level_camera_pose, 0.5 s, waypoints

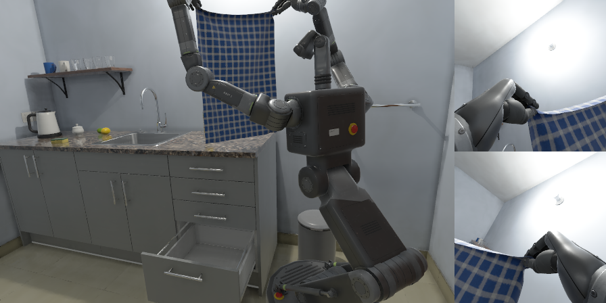R 260 -351 1501, -73 42 54, -20 -88 42, 0, tips 15 41 125, 20 53 126, 4 48 126, -12 47 122, -28 49 109. L -112 -353 1323, 32 35 88, 20 88 -42, 0, tips 15 -41 124, 26 -48 125, 5 -48 126, -13 -47 122, -28 -49 109. Camera 1250, -1 24 97, 100 6 0
R565412625427542554480412542000t500500500i500500500m500500500r500500500l500500500 L472412581532535588520588458000t500500500i500500500m500500500r500500500l500500500

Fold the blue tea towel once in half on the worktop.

Rt502525490i499485494m500493496l500501500 Lt502478490i494510495m500507496l500499500
